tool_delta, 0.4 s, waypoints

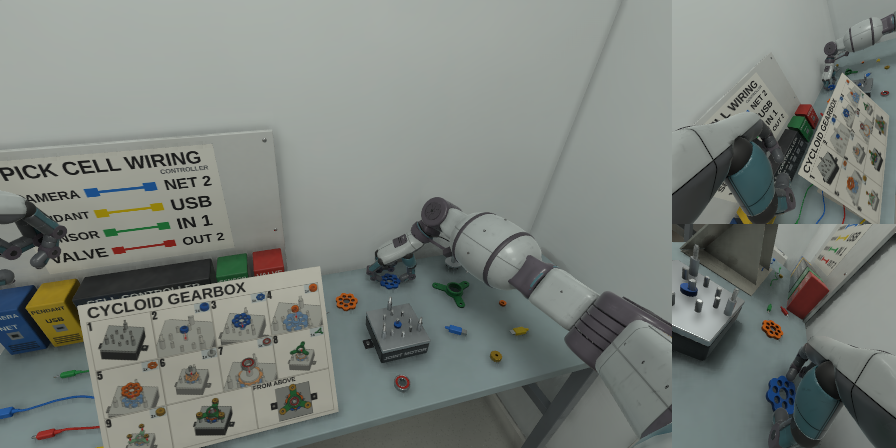R 162 684 728, 0 100 9, -100 0 -1, 30, tips 24 23 137, 24 93 139, 9 53 87. L -449 324 357, 0 100 0, -41 0 -91, 8, tips 24 -38 133, 26 -79 136, 9 -54 93. Base. Camera 1552, 0 55 83, 100 0 0

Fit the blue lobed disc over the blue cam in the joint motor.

R499500488500500500497t500502500i500498500m500501498 L500499500t500500500i500500500m500499500
